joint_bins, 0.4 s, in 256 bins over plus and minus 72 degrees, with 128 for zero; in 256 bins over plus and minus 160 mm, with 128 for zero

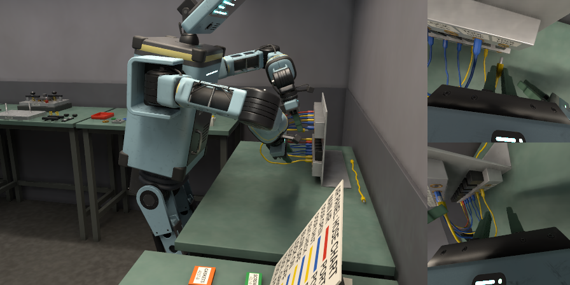R joints 96 23 -113 116 -151 37 -46, 397 70 135, 34 66 -67, 1 -71 -70, 35. L joints 115 43 -108 124 -107 75 -96, 432 172 219, 34 1 -94, 0 -100 -2, 13. Torso joints 503. Base. Camera 460 -1394 577, -23 94 -26, 97 23 -1

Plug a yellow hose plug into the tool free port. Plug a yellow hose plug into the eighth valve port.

128 129 128 129 128 128 128 80 128 128 128 128 128 128 128 0 128 128 128 128
